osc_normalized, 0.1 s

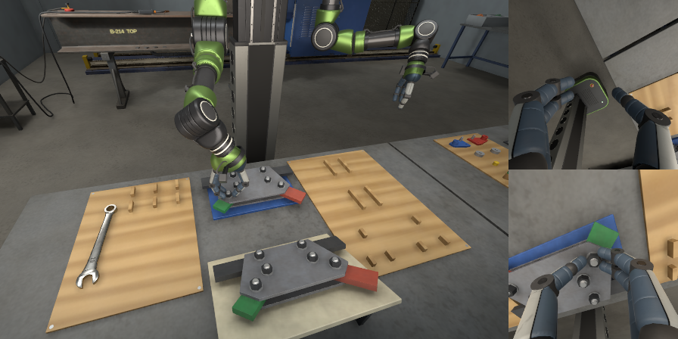R 566 -288 54, -1 -3 -100, -29 -96 3, 16, tips 0 -18 146, 12 15 147, -12 16 147. L 349 452 164, -1 0 -100, 83 -56 0, 55, tips 0 37 146, 12 -35 146, -12 -36 146. Base. Camera 1049 -374 537, -73 24 -63, 29 96 4

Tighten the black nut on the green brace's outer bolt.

[0.000, 0.000, 0.000, 0.000, -0.001, -0.297, 0.97, 0.000, 0.036, -0.017, 0.000, -0.036, -0.013, 0.000, -0.031, -0.012, 0.000, 0.000, 0.000, 0.000, 0.000, 0.000, 0.12, 0.000, 0.000, 0.000, 0.000, 0.000, 0.000, 0.000, 0.000, 0.000, 0.000, 0.000, 0.000]
